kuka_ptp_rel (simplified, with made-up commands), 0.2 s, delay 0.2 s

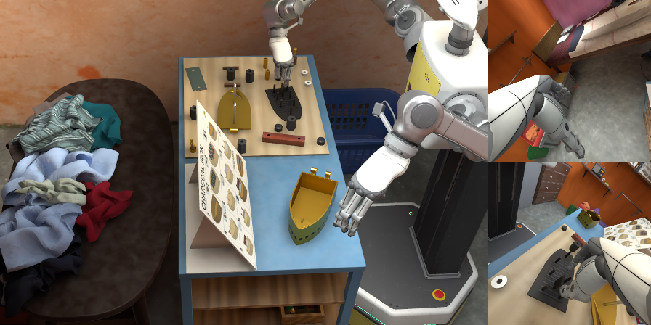R joints 43 85 -44 122 120 -64 -58, 476 -318 87, 0 0 -100, -11 99 0, 21, tips 14 25 134, 16 76 135, 6 47 81, -11 44 72. L joints 53 117 -24 108 91 -91 56, 460 603 467, 0 0 -100, -77 -64 0, 104, tips 9 10 133, 25 -112 135, 7 -113 135, -11 -113 131. Torso joints 629. Base. Camera 797 1433 1446, -8 -70 -71, -100 8 3

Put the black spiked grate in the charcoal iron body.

R: PTP_REL {A1 -1.20, A2 -1.10, A3 -0.78, A4 -0.38, A5 -1.72, A6 0.96, A7 -0.47}
R: GRIP(20.8)
L: PTP_REL {A1 0.01, A2 0.08, A3 -0.07, A4 0.01, A5 0.06, A6 0.09, A7 -0.02}
